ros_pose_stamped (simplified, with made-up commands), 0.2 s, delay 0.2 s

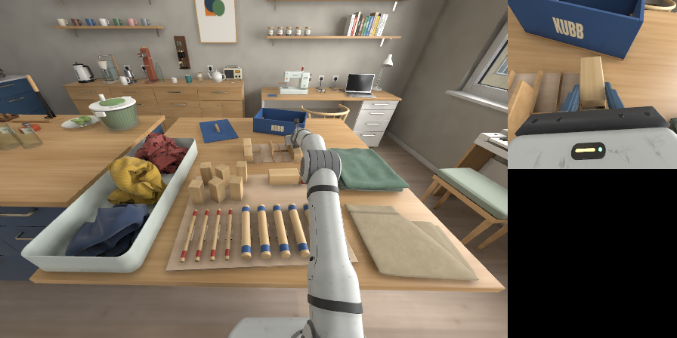R 964 -83 892, 81 -2 -58, 6 -99 13, 45. Base. Head 0 37. Camera 12 149 1407, 80 -1 -60, -1 -100 0
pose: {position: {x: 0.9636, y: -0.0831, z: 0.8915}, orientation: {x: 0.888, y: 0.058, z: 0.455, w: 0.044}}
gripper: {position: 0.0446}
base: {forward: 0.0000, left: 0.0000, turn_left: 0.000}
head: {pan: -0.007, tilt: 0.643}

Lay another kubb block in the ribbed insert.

pose: {position: {x: 0.9631, y: -0.0818, z: 0.8880}, orientation: {x: 0.890, y: 0.040, z: 0.454, w: 0.005}}
gripper: {position: 0.0348}
base: {forward: 0.0001, left: 0.0000, turn_left: 0.000}
